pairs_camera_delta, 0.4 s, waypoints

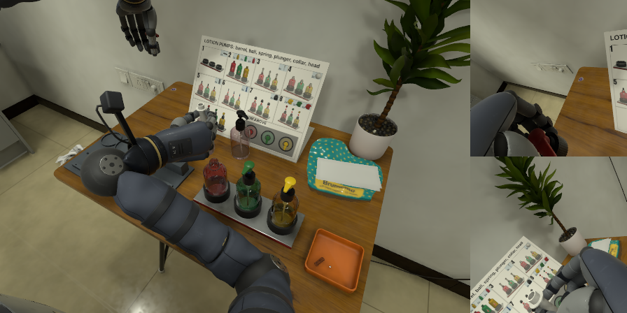R -69 -87 540, 9 -52 85, 100 4 -8, 1, tips 14 35 125, 16 59 125, 7 44 69, -10 41 61, -21 40 55. L -204 -271 641, 1 69 72, 38 66 -65, 21, tips 15 -28 124, 21 -65 125, 3 -61 125, -13 -57 121, -28 -60 109. Base. Camera 604, -1 -69 -72

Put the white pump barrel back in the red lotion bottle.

R: position x=+17 y=+17 z=-2 rotation rx=+5.5 ry=+2.6 rz=+6.3 grip=-1 thumb thumb_x=+1 thumb_y=+5 thumb_z=-2 index index_x=+1 index_y=-5 index_z=-2 middle middle_x=+0 middle_y=+0 middle_z=+0 ring ring_x=+0 ring_y=+0 ring_z=+0 little little_x=+0 little_y=+0 little_z=+0 | L: position x=+0 y=+0 z=+0 grip=-15 thumb thumb_x=+3 thumb_y=-24 thumb_z=-8 index index_x=+0 index_y=+20 index_z=-7 middle middle_x=+0 middle_y=+4 middle_z=-2 ring ring_x=+0 ring_y=-1 ring_z=+0 little little_x=+0 little_y=+0 little_z=+0 | base forward=+0 left=+0 turn_left=+0.0
